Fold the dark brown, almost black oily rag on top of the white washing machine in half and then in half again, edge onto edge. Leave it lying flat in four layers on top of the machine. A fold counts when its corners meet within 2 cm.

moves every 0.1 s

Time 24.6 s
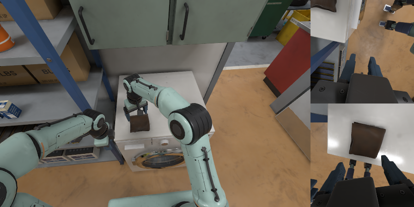C552 R474660352496600497586505551087e522582297 L444665313500600500514500401033e427565253

done
